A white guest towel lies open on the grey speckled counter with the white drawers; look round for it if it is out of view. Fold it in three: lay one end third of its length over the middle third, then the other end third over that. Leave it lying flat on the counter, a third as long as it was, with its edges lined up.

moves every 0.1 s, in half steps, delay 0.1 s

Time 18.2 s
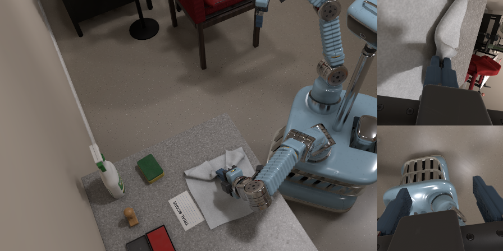C557 R551810591497600501533500594094e619793583 L495813399452561562475422558007e568808422

L504492498
L505492496498500499506
L506490494497500498500
L506490494495500497503
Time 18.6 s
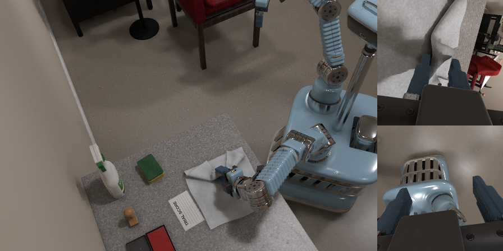C557 R551810591497600501533500594094e619793583 L495812399452562562475423558030e567808422

L505492496490502494500e497516477
L511488493487500495500e503520470
L513484489486500497500e505524466
L515484490489498499500
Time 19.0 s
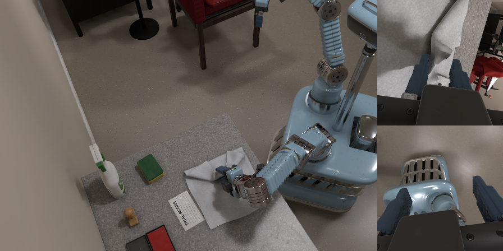C557 R551810591497600501533500594094e620793583 L496811397454568557473428564033e567811418

hold
L503492502500500500505
hold
hold
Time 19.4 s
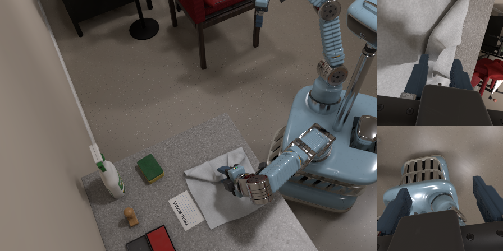C557 R551810591497600501533500594094e620793583 L497810396454570555472430565038e567813415

L503496502500500500497
L503496502
hold
hold
L505496507494500499500
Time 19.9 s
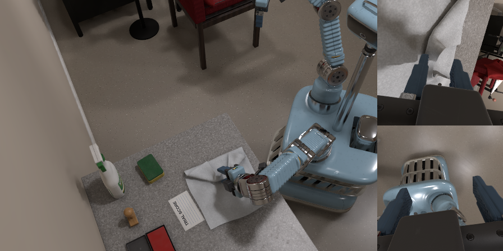C557 R551810591497600501533500594094e620793583 L497810396454570555472430565035e566814415

L510494515487500495500
L518490522480500491500
L519490523476500486500
L522488526473502487500
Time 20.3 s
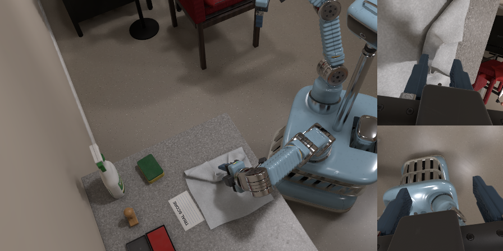C557 R551810591497600501533500594094e620793583 L499809399457576549469437571035e569810419

L523488529469502485500
L525488533468502484500
L526490535466500483500
L525490537466500483500
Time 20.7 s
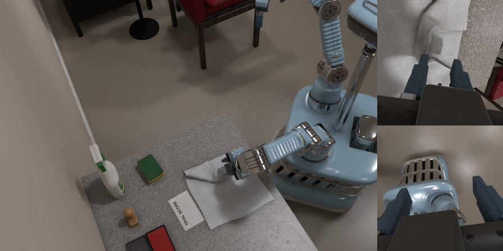C557 R551810591497600501533500594094e620793583 L502808404466588533465455582035e571804426

L524490539464500482500
L522490538467500481500
L519492536469502482500
L518492533469502485500
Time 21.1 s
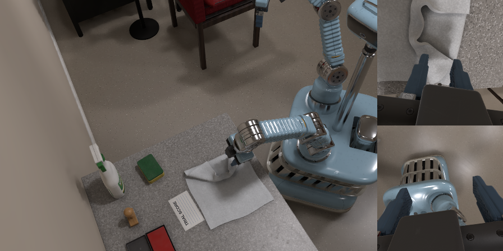C557 R551810591497600501533500594094e619793583 L507806412478597510461481590035e578797435

L514492531473502487500
L512492528478500490500
L510494522483500490500
L506496513490500494500
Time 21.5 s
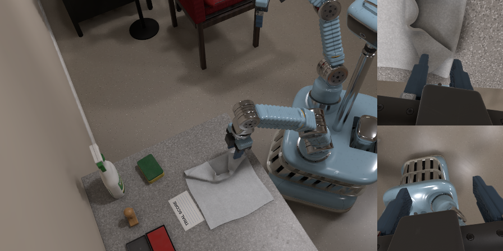C557 R551810591497600501533500594094e619793583 L509805417485599495461499592035e579796437

L504496505
hold
hold
L501500503502500501500
L497504505504500500500
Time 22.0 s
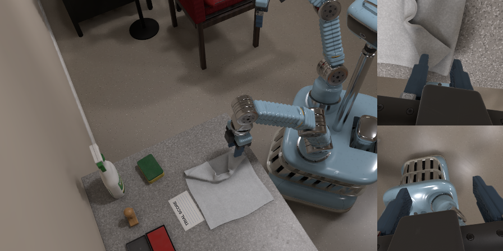C557 R551810591497600501533500594094e620793583 L509805417486599493461501592035e579796438

L492508507509500500500
L488512509512500502500
L486514508516500504500
L489514507516500504500
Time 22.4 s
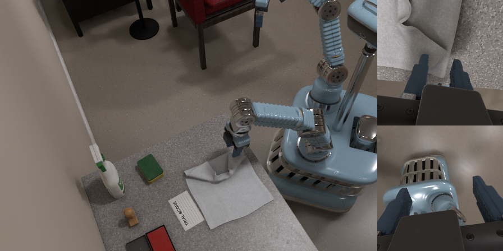C557 R551810591497600501533500594094e620793583 L507807419486599498461496592035e578796437

L490510506512500502500
L493506505509500500500
hold
hold
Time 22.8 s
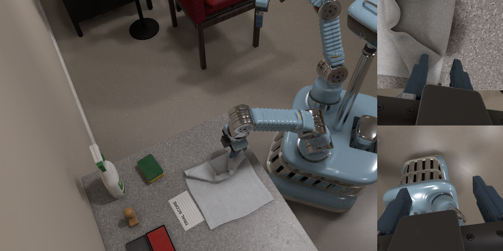C557 R551810591497600501533500594094e620793583 L505810420485599506461488591035e578796436

hold
L503502502
L502506501
L503510499501502498500
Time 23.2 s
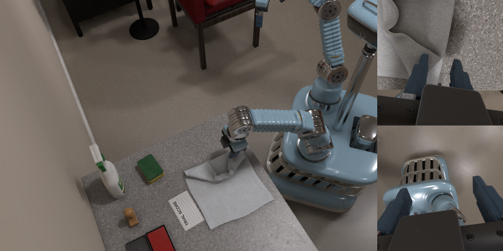C557 R551810591497600501533500594094e620793583 L505811420485599507461487591035e579796436

L503512499502502497500
L504514500503500495500
L503514502503500495500
L502512501
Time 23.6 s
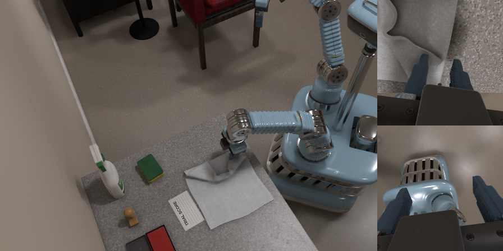C557 R551810591497600501533500594094e620793583 L505814420487599509461487591035e579796436

L500508500
L503502499501500498500
L503498499
hold
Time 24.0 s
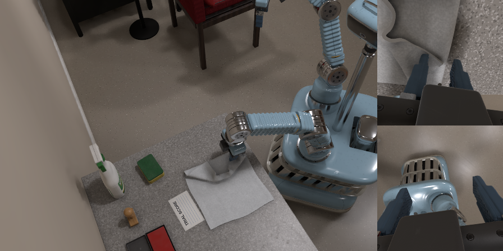C557 R551810591497600501533500594094e620793583 L505816420489599510461487591035e578797436

hold
hold
L502498501494500499500
L502500501489500496500
L502500504485500494500
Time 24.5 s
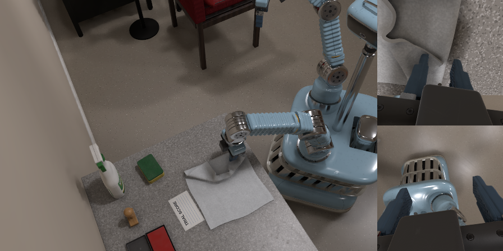C557 R551810591497600501533500594094e620793583 L505816419490599508461489591035e578797436

L503502502485500494496
L503500499
L504500498497500498496
L505498496
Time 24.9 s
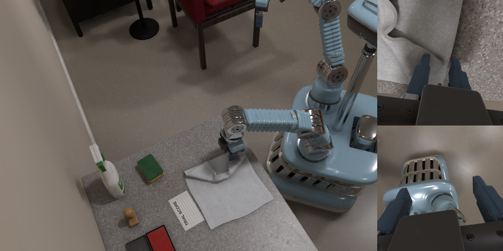C557 R551810591497600501533500594094e620793583 L505816419493600500460497592027e577796437

L506498494500500500496
L506496494
L505498496500500500496
L505498496
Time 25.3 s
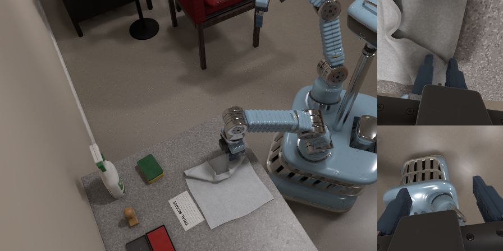C557 R551810591497600501533500594094e620793583 L506816418493600500461497592019e578796437

L505498496500500500496
L506498494
hold
hold
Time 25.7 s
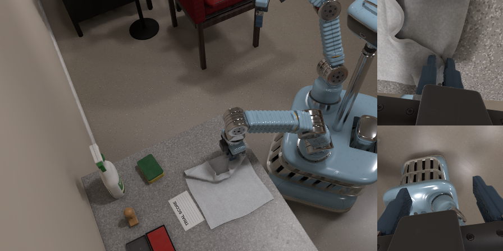C557 R551810591497600501533500594094e620793583 L506817418493600500461497592015e578796437

L503498499
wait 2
L501496498507500504500
L501494498512500507496
L502492497517500507500
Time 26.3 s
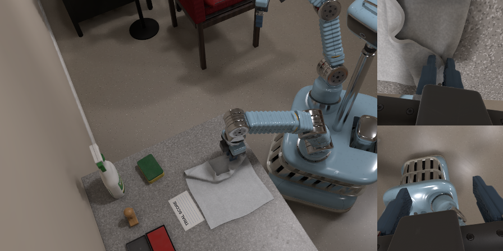C557 R551810591497600501533500594094e620793583 L506816417492600503460493592011e579796436

L503492499517500507497
L504494498513500505500
L504494498507500504500
L503496499
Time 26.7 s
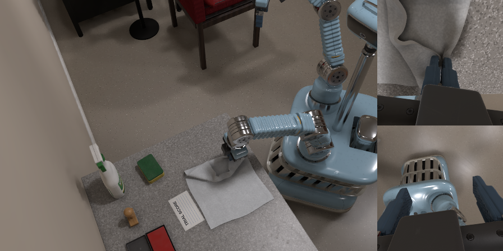C557 R551810591497600501533500594094e620793583 L506816417488599512461485591007e579797435

hold
hold
L502496501502500501497
hold
hold
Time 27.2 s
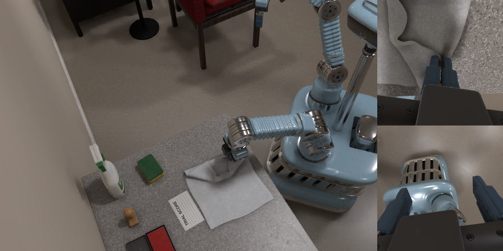C557 R551810591497600501533500594094e620793583 L506816417488598513461483591003e579797435

L502498501500500500504
L502498501500500500495
hold
L503496499
